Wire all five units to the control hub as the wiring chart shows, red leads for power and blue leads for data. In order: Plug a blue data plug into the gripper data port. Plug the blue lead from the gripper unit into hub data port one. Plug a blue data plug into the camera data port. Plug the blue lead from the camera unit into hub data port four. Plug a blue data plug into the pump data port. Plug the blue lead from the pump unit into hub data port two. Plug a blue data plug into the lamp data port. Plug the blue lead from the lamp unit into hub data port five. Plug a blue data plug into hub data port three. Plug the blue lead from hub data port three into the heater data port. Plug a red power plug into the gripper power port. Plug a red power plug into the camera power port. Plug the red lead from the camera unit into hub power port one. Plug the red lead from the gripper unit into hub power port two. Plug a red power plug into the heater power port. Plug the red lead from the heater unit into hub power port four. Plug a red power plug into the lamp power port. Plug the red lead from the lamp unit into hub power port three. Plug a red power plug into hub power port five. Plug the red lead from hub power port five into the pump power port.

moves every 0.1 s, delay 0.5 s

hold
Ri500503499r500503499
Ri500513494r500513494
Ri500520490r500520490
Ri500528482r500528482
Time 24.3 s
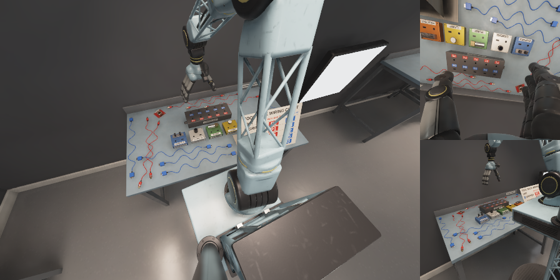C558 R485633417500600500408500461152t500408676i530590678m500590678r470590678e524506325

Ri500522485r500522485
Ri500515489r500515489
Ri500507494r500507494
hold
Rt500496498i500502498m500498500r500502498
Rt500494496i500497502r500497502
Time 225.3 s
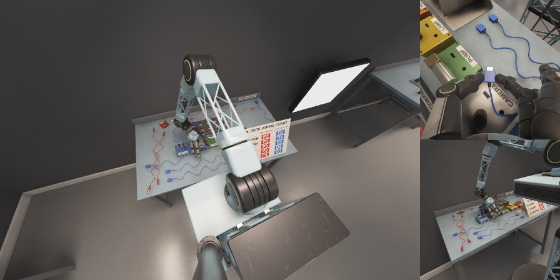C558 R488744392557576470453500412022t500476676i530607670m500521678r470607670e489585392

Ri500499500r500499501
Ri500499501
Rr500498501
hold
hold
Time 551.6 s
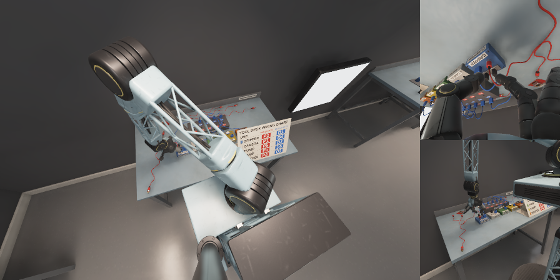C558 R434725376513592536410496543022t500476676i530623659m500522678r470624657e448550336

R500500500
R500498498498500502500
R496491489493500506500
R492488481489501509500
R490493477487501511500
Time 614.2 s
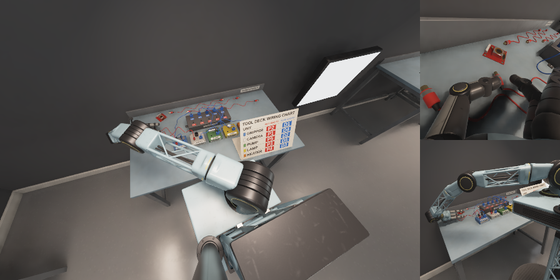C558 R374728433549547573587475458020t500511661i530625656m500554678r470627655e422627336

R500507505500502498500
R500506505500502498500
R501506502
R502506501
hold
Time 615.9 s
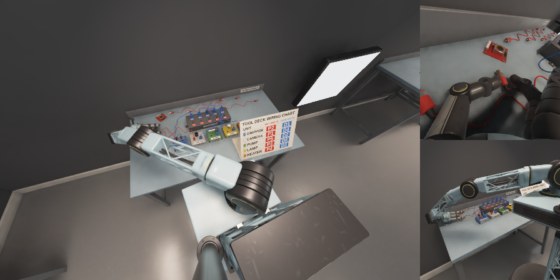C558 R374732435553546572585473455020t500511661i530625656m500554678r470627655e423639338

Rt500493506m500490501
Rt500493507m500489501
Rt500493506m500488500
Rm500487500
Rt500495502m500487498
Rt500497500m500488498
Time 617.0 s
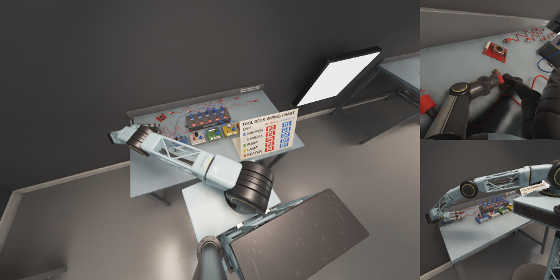C558 R374731435553546572585473455008t500506666i530625656m500537681r470627655e423638338

Rt500506497
hold
hold
Rt500504498
hold
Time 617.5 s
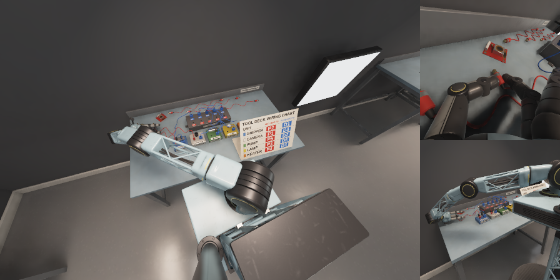C558 R375732435553546572585472455006t500507663i530625656m500536680r470627655e423638338

hold
hold
hold
R500501500
R500500500
R501499500
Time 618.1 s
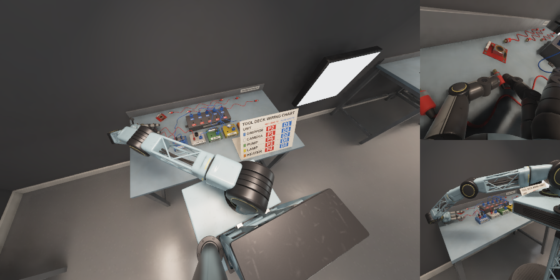C558 R374732435553546572585472455006t500508663i530625656m500537681r470627655e423638338

R501498500
R500497500
R500496500
R500495500
R501495500
hold
R500499500
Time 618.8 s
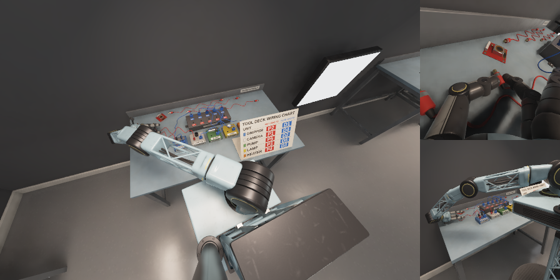C558 R375731435553546572585473455006t500508663i530625656m500537681r470627655e423637338

R500500500
hold
hold
R502494500499500499500
R504488500497499498500
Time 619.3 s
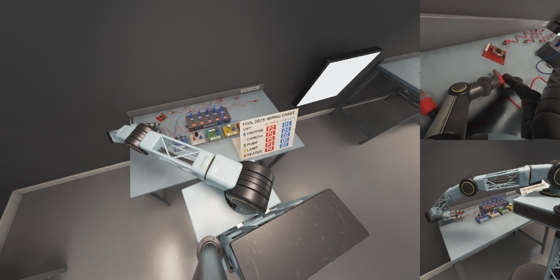C558 R375729435553546572585473455006t500508663i530625656m500537681r470627655e423635338

R507481500495498498500
R509477499494497498500
R510474499492497497500
R512473499491497496500e505455504
R515474499490496496500
R518477498490496496500
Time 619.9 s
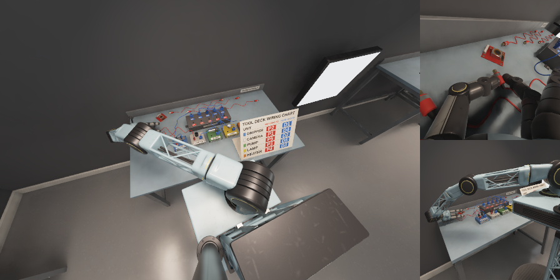C558 R375727435553546571585471456006t500508663i530625656m500537681r470627655e423631338

R521479498490496495500
R523480500489496495500
R523480499489496495500
R524480498489496495500
R524481498489496495500
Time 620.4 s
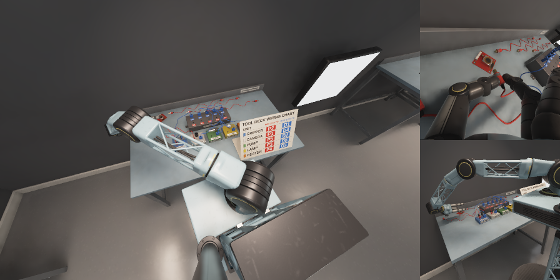C558 R380716434551552568585461465006t500508663i530625656m500537681r470627655e425608340

R523481499489497496500
R524481500489497495500e520473508
R524481499489496495500
R524481498489496495500
R524480499489496495500
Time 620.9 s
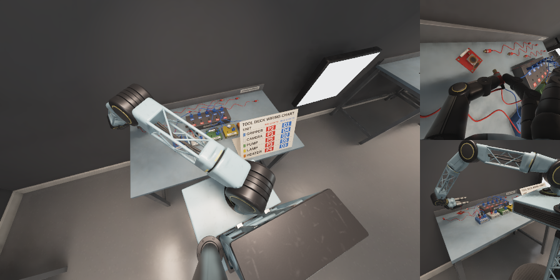C558 R392706433550560562584449481006t500508663i530625656m500537681r470627655e433586345

R524482499489496495500
R524482498489496495500
R524485498489496495500
R524490499489496495500
R524496499488496495500
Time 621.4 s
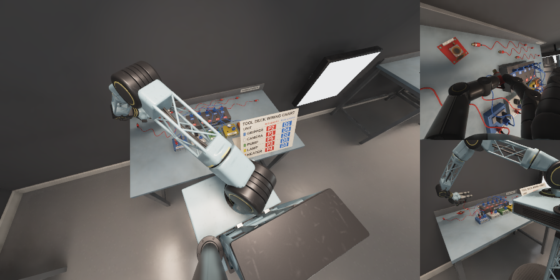C558 R404695432551567554580440499006t500508663i530625656m500537681r470627655e444570350

R525501499487495494500
R526504499488495494500e514497510
R526507499488495495500
R526507498487495495500
R526507499487495494500
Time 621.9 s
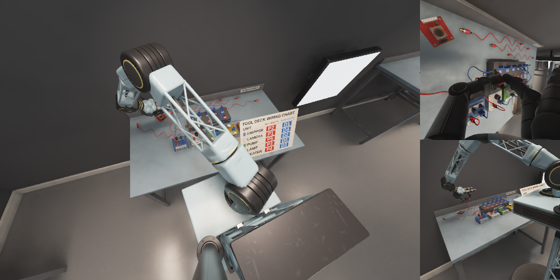C558 R418686431553573544573435520006t500508663i530625656m500537681r470627655e455559354

R526507499487495494500
R525507498488495494500
R526507499488495495500
R526507499488495495500
R526507499487495494500
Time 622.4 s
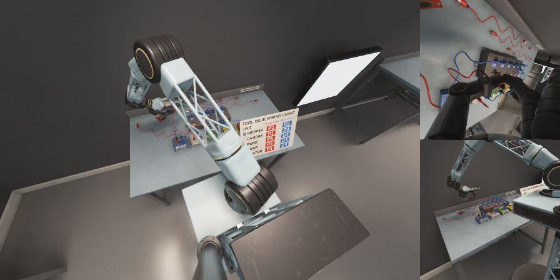C558 R432688430557576532563435542006t500508663i530625656m500537681r470627655e463556361

R525508498487495494500e508506510
R524509499488496495500
R521511499490496495500
R518516499491496496500
R514521499492497497500
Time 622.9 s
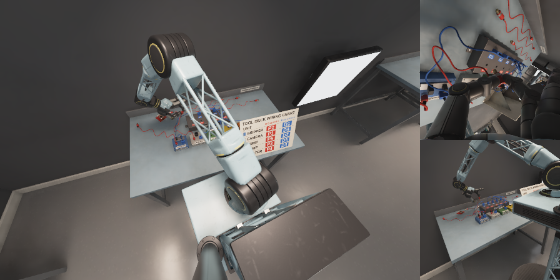C558 R446692429562576521551441562006t500508663i530625656m500537681r470627655e471557368

R510524500494498497500
R507524500496498498500
R505520500498498499500
R503514500499499499500
R502507500
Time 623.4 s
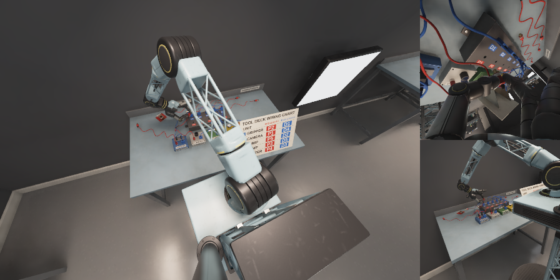C558 R457696428567573512541450577006t500508663i530625656m500537681r470627655e474562374

hold
hold
hold
hold
hold
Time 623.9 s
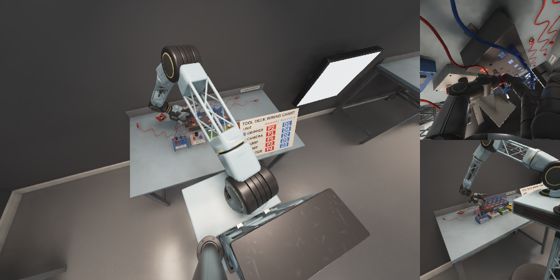C558 R461708428569572508536456582006t500508663i530625656m500537681r470627655e474570378

hold
R500500500499499500500
hold
R500500500500500500500
hold
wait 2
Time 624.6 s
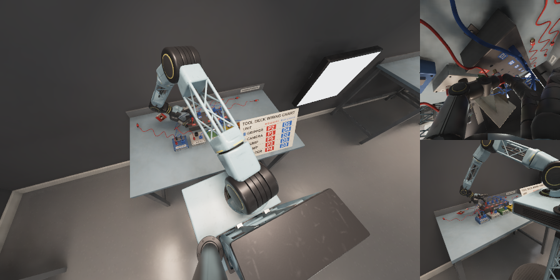C558 R462709428570571508536456582006t500508663i530625656m500537681r470627655e474571378

hold
hold
hold
hold
hold
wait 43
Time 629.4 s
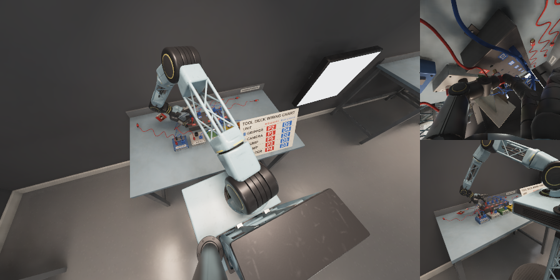C558 R462709428570571508535456583006t500508663i530625656m500537681r470627655e474571378

hold
hold
R501501499
R501503499
R501504499
R501504500
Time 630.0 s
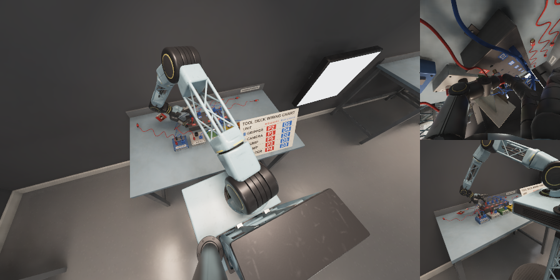C558 R462709428570571508535456583006t500508663i530625656m500537681r470627655e474571378

R501504500
R501504500
R501504500
hold
R500501500
R500501499
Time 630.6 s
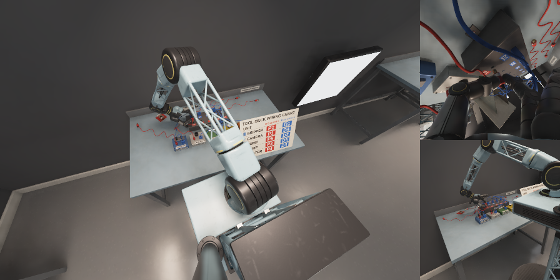C558 R462710427570571508535456583006t500508663i530625656m500537681r470627655e474572379

R500502499
hold
R501501500
R501501500
R500501500
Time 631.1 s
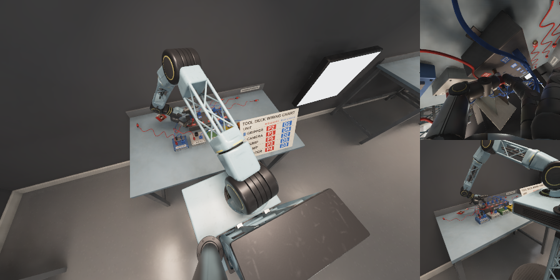C558 R462712427570571508535456583006t500508663i530625656m500537681r470627655e473573379

R500502500
R500502500
hold
R500502500
hold
